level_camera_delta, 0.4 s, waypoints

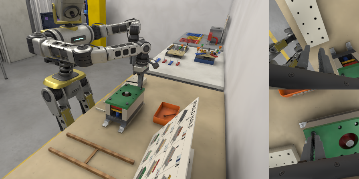R 58 426 856, 0 100 0, -41 0 -91, 5. L 10 384 1082, 0 100 0, 50 0 -87, 22. Base. Camera 1436, 3 47 88, 100 -6 0

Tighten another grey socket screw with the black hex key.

R502497499503500506495 L500500501 B500500500
